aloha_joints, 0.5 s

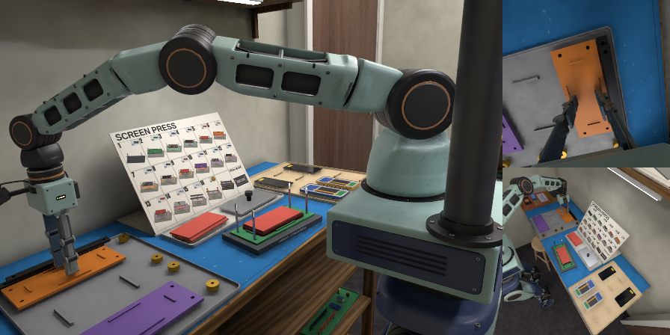R joints -37 71 -20 45 21 66 114, 620 339 46, 0 0 -100, 100 -3 0, 41. Torso joints 430. Base. Camera -135 634 430, 60 -75 -28, -79 -61 -5
[-0.650, 1.242, -0.344, 0.791, 0.359, 1.155, 1.986, 0.30, 0.430, 0.000, 0.000, 0.000]

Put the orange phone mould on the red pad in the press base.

[-0.650, 1.250, -0.343, 0.786, 0.359, 1.151, 1.988, 0.30, 0.430, 0.000, 0.000, 0.000]
